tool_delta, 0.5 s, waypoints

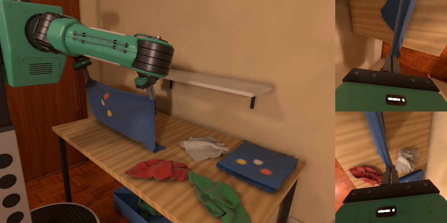R -64 278 1055, 26 93 25, 65 -36 67, 4. L -526 277 1499, 24 94 25, -65 35 -68, 3. Base. Camera 584, 1 32 95, 100 -4 0

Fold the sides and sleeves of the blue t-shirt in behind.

R500423538512500500499 L500577536487500500499 B500500500
